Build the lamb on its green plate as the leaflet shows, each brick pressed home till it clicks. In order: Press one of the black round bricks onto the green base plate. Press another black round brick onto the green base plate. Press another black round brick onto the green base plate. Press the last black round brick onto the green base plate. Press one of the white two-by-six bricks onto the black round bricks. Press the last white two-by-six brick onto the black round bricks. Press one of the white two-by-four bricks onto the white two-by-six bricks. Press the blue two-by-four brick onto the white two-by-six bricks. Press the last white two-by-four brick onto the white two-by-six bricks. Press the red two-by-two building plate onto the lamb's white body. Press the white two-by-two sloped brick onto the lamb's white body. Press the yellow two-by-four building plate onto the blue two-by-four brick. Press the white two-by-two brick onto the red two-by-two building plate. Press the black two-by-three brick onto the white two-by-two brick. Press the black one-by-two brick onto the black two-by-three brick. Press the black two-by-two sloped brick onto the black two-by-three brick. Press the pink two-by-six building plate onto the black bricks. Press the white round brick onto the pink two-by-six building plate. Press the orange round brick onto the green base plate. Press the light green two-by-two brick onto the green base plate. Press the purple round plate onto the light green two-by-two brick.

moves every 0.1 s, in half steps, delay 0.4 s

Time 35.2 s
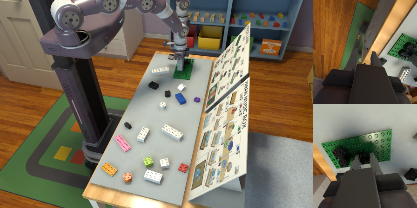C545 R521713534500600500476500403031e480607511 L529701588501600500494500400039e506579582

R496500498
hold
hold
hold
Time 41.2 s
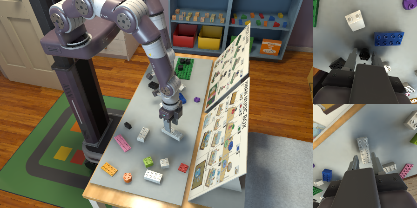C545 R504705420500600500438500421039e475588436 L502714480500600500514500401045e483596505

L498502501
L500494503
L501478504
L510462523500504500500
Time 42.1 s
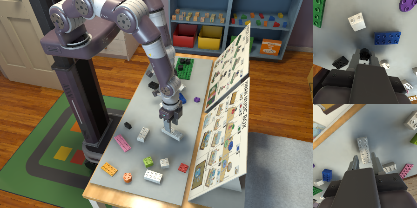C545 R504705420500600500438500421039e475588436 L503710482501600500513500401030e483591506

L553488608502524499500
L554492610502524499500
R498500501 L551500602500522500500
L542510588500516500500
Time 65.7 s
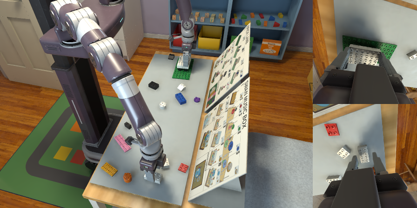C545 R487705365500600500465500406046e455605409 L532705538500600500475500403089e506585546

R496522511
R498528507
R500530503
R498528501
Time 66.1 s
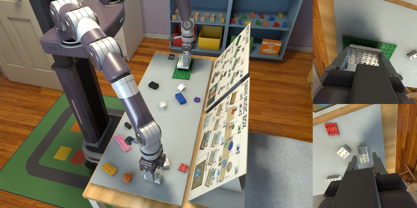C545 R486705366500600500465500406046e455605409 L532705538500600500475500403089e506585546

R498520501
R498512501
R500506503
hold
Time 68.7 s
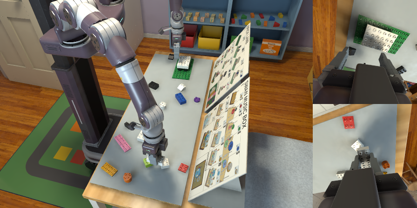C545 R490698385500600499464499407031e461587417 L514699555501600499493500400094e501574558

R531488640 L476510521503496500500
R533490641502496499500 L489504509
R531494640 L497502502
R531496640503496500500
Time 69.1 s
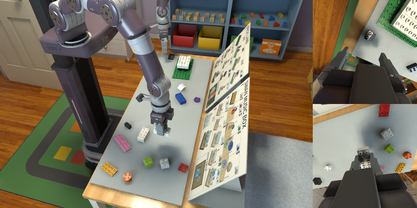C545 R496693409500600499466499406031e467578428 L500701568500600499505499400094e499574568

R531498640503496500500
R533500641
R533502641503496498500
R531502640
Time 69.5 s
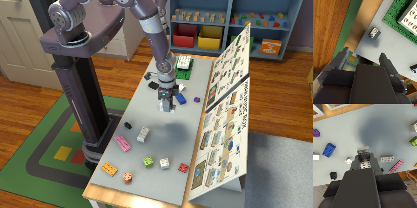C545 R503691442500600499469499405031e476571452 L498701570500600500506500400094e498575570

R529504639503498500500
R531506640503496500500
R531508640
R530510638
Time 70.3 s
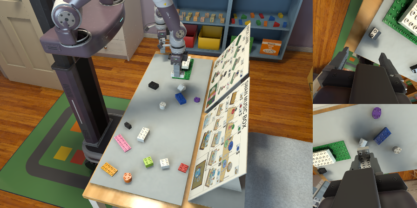C545 R516691497499600499473499404031e481575487 L498701570500600500506500400094e498575570

R516520581
R510520550
R504516525
R502510509502498499500
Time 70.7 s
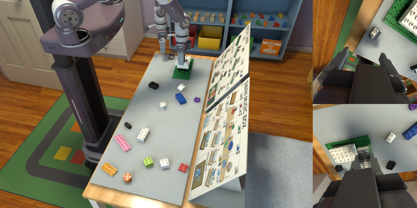C545 R522694524499600498475498403031e480585504 L498701570500600500506500400094e498575570

hold
hold
hold
hold
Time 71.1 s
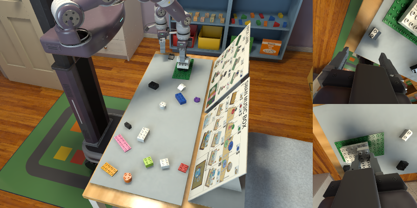C545 R524697534499600499475499403031e479594510 L498701570500600500506500400094e498575570

hold
R495502496 L496500495
L498498494
R498502497
hold
L497502500
hold
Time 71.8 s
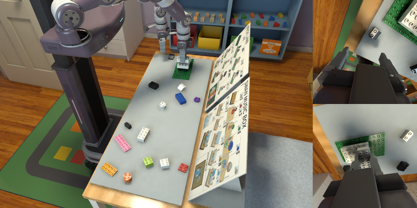C545 R524698534500600500476499403031e479594510 L498701570500600500506500400094e498575570

R499508498
R501516494500502500500
R501518494
R502512499
R498508501
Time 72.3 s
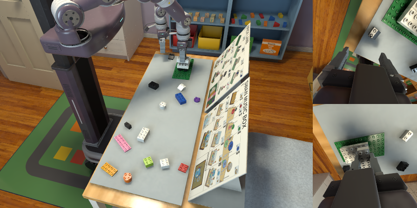C545 R524698533500600500476499403031e480594510 L498701569500600500506500400094e498575569

hold
hold
hold
hold
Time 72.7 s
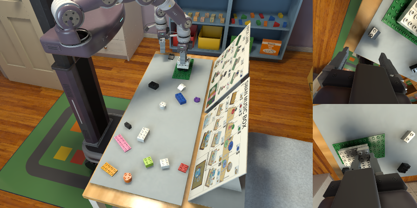C545 R525701533499600499475499403031e480598509 L498701569500600500506500400094e498575569

R497502500
R497504500
R497508500
R497510500
R499518498
R497526500
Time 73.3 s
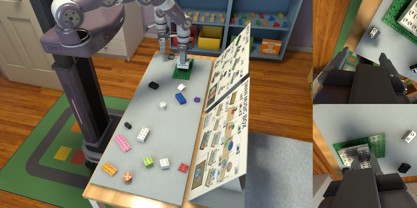C545 R525701533499600499475499403031e480598509 L498701569500600500506500400094e498575569

R497532500
R499532498
R496530498
R496526498
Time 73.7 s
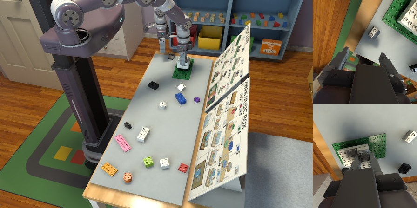C545 R525702533499600499475499403031e480599510 L498701569500600500506500400094e498575569

R496514498
R496502498
R496500498
hold
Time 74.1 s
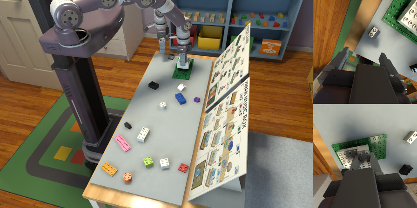C545 R525704533500600500475500403031e480601509 L498701569500600500506500400094e498575569

hold
hold
hold
hold
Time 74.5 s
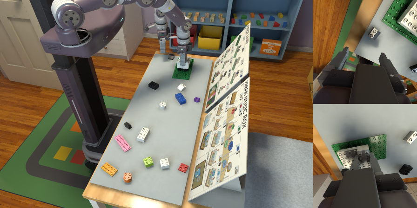C545 R525703533500600500475499403031e480600510 L498701569500600500506500400094e498575569

hold
R497500500500500500510 L499502498500500500484
R497500500500500500509
hold
R499502498
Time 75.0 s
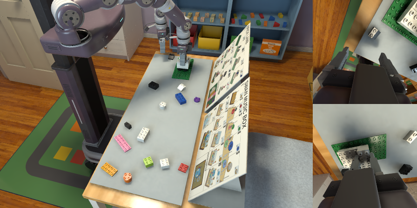C545 R525703533500600500475499403031e480600510 L498701569500600500506500400094e498575569

R499492498
R499474498
R491458479
R479450440500502500500
R467456404 L499500488500500503500
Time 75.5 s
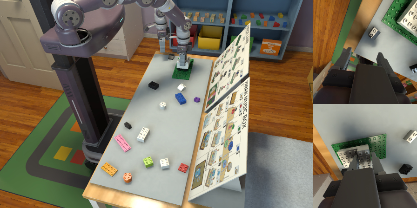C545 R524703533499600499475499403040e480599510 L498701569500600500506500400078e498575569

R460472382500502500500 L501496472500498507500
R457490372500504500500e497460460 L507496444502496509500e519490445
R456498370 L518500411502494509500
R460504375500504503500 L521502393504492505500
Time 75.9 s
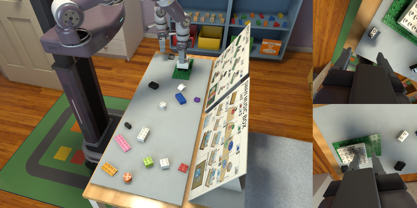C545 R523696528500600500474500403040e480589507 L498701569499600500506500400078e498575569

R458508383500504503500 L521504393504490502500
R464508397498504501500 L521502403503490500500
R472506421 L520502424502494499500
R480506445 L513502445500496497500
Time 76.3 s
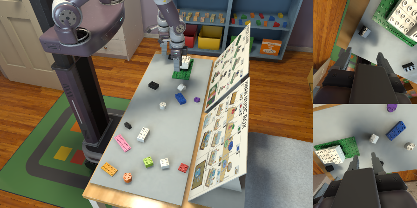C545 R515691503501600500472500404040e479576492 L500700557494600501509501400078e501575557

R483506458 L510504460500496497500
R484506459498502501500 L508504461499494498500
R486506458 L508504458
R484506457500502500500 L508504454500496500500
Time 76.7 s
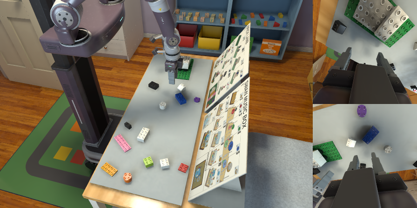C545 R508693481500600501470501405040e479573479 L504701537493600503516504401078e499576539

R477508430 L515506428502492499500
R465512396499504498500 L523506395503488498500
R458516376 L527508374503486498500
R457518372500504500500 L528510368500488497500
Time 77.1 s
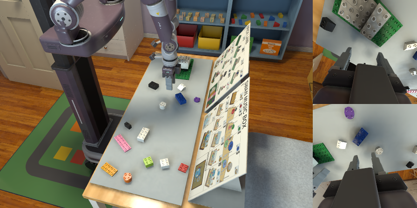C545 R505694472500600500469500405040e478573472 L506701528493600503519504402078e497577533

R457520372498504501500 L529510370500488497500
R458520376498504501500 L528510373500488497500
R462518391 L527510387496490495500
R468516406497502500500 L523510402492492493500
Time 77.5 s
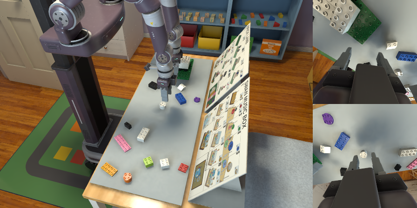C545 R499696453501600501467501405040e476574458 L510702507494600505526506404078e494581520

R477512434 L518508431491496492500
R485510461 L513508457491498492500
R493506480 L507504480
hold
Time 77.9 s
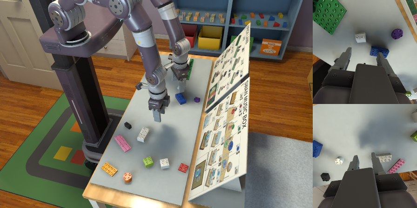C545 R491699427500600502465502406040e470578438 L516704480495600505534507406078e489593509

R498500501498502501500
hold
L498502501
hold
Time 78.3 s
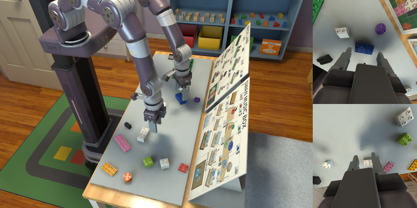C545 R488702417501600501465501406040e466581431 L518705469499600501537501407078e487599506

hold
hold
L501500504
R501500504 L500502507
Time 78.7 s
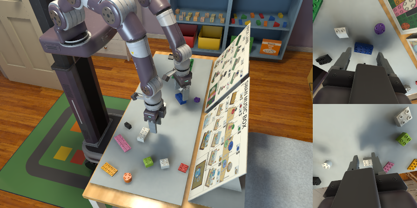C545 R488701417500600500464500407040e467581432 L518705469499600500537500407078e487598506

hold
hold
hold
L496508505
L493514508
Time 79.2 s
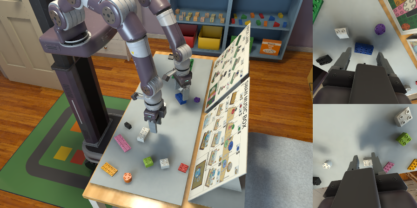C545 R488701417500600500464500407040e467581432 L519705470500600500537500407078e487598506

L495524506
L496530505499500498500
L498530504
L498526501
L498520501
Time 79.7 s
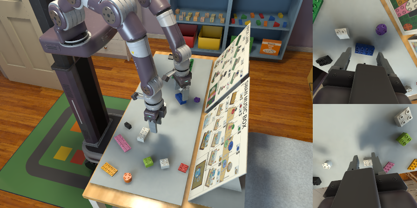C545 R488701417500600500464500407040e467580432 L518707470500600500537500407078e487599506

L500512500
hold
hold
L500502503
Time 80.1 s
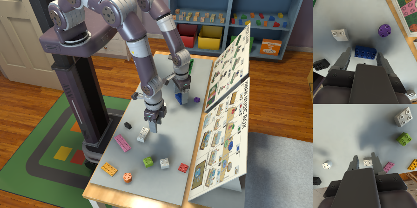C545 R488701417500600500464500407040e467580432 L518713471500600500537500407078e487604506

hold
L498502501500500500460
L498500501500500500460
L498500501500500500460
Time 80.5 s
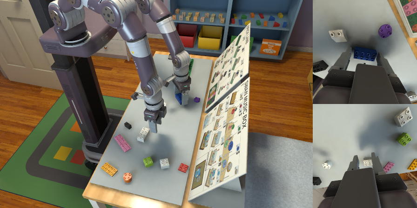C545 R488701417500600500464500407040e467580432 L518714471500600500537500407078e487606506

hold
hold
hold
L500502503499500498460
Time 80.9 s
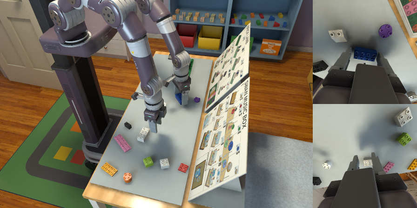C545 R488701417500600500464500407040e467580432 L518714471500600500537500407078e487606506

L500502503499500498490
L500500503500500500490
L498502501500500500490
L498498501
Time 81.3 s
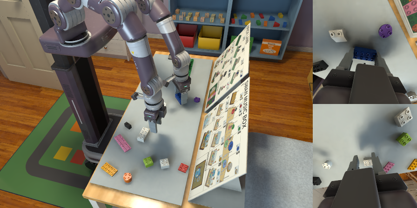C545 R488701417500600500464500407040e467580432 L518714471500600500537500407062e487606506

L500482503
L502462509500498500500
L504440538501490502500
L509428571501482502500
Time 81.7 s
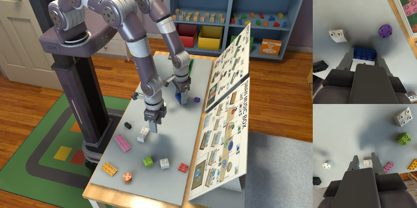C545 R488701417500600500464500407040e467580432 L518714471500600500537500407062e487606506

L515434602501476502500
L516450623501474502500
L518466632501472502500
L519476634501468502500
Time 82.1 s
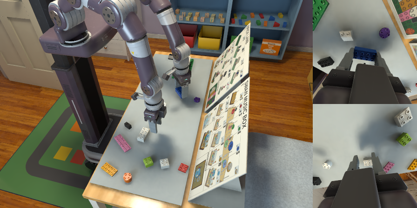C545 R488701417500600501464501407040e467580432 L519704475501600499541499409062e488597507

L520484635501466502500
L520486638503466500500
L522492637503466500500
L520496635503466500500
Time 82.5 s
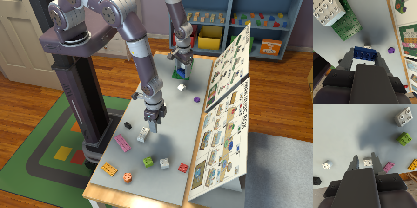C545 R488701417500600501464500407040e467581432 L523694500501600499558499418062e494579520

L520498635501466502500
L522500637501466502500
L522502637503466500500
L522504637503468500500
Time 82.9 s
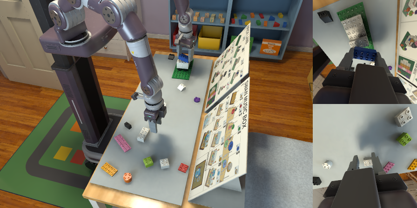C545 R488701417500600500464500407040e467581432 L529692529500600499576499435062e500572538

L522506637502470499500
L521508633502472499500
L519510617503478500500
L516508596503484500500
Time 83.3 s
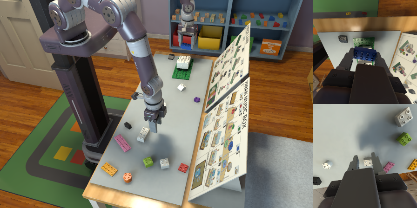C545 R488701417500600500464500407040e467581432 L534691561500600499591500458062e505572563

L508508567503490500500
L504506542
L503504520502498499500
hold
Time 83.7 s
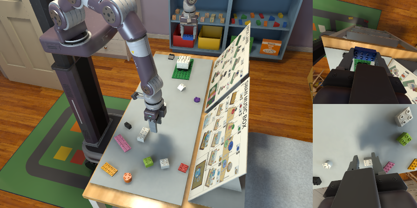C545 R488701417500600500464500407040e467581432 L539693585500600499596500473062e506575579

hold
hold
hold
hold
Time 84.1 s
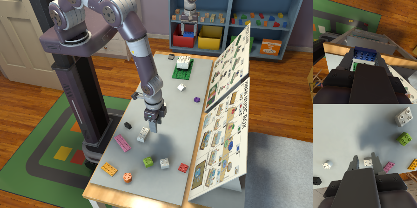C545 R488701417500600500464500407040e467581432 L540693591500600500597500476062e506577583

L498502497
hold
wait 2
B500497500
B501487500
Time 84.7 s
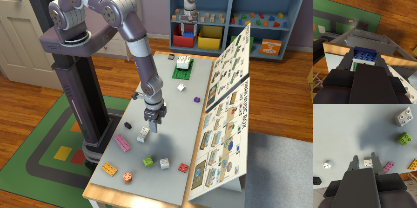C545 R488701417500600500464500407040e467581432 L540694590500600500597500476062e506577583

B502472500
B503459501
B504448501
B504441500
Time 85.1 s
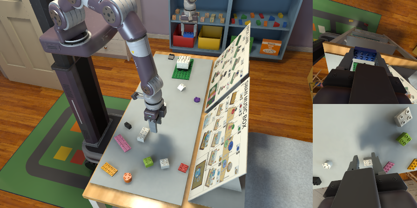C545 R488701416500600500464500407040e466581430 L539694589500600499597500476062e505577580

B504439500
B504440500
B504445501
B503455501
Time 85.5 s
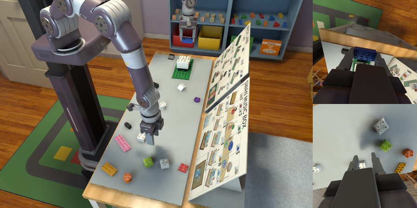C545 R484701398500600500464500407040e463581415 L536693571500600500597500476062e502576566

B503466500
B502480500
hold
hold
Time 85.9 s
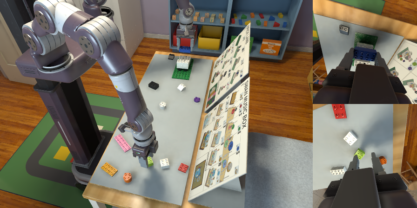C545 R479702374500600501464501407040e458581391 L530693547500600500597500476062e497577542

hold
hold
hold
R498504497
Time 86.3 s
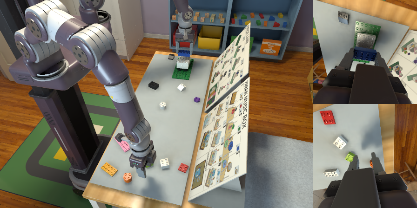C545 R478702367500600501464501407040e457580382 L529693540500600500597500476062e495577533

hold
hold
hold
hold
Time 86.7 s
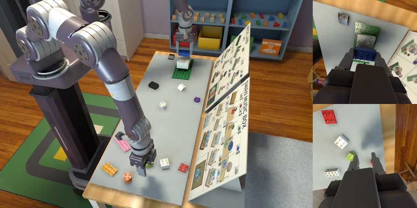C545 R478701367500600500464500407040e457581382 L529693541500600500597500476062e495577533

L496512498500502500500
L495524496
L495528496
L497526500
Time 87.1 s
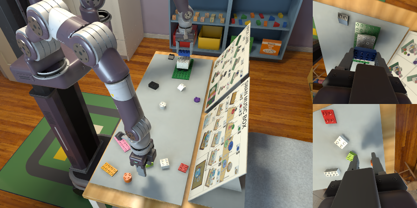C545 R478701368500600500464500407040e457581382 L529694541500600500597500476062e495577533

L499524498
L498520497
hold
hold
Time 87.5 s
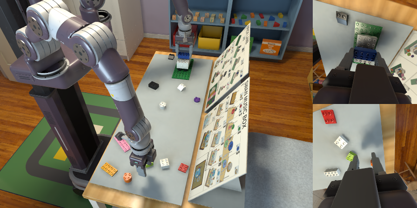C545 R478701368500600500464500407040e457581382 L528699540500600500597500475062e496581533

hold
hold
hold
L499504498500502500500
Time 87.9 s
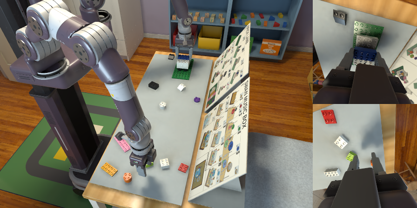C545 R478701368500600500464500407040e457581382 L528701540500600500597500475062e497583533

L498506497
L498510497
L497512500
L497516500
L497524500
L497530500
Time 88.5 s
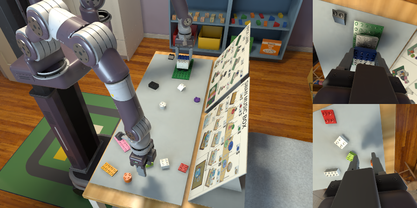C545 R478701368500600500464500407040e457581382 L528702540500600500597500474062e497583533

L497532500
L497528500
L497524500
L497512500
